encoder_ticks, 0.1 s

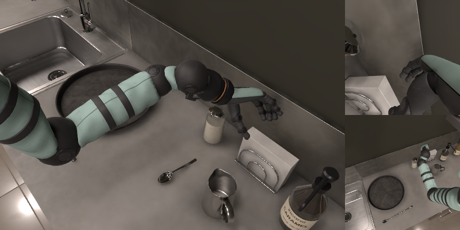R joints 7 16 92 40 -48 -64, 564 -222 171, 8 -64 -76, 99 0 10, 66, tips 15 7 125, 24 87 125, 5 88 125, -14 88 122, -37 88 109. Torso joints 480. Camera 73 -433 733, 46 50 -74, 75 -67 2
2123,2232,3099,2508,1499,1319,66,15,7,125,24,87,125,5,88,125,-14,88,122,-37,88,109,480

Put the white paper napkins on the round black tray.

2100,2253,3032,2568,1585,1241,66,15,6,125,24,87,125,5,87,125,-15,88,122,-37,87,109,480
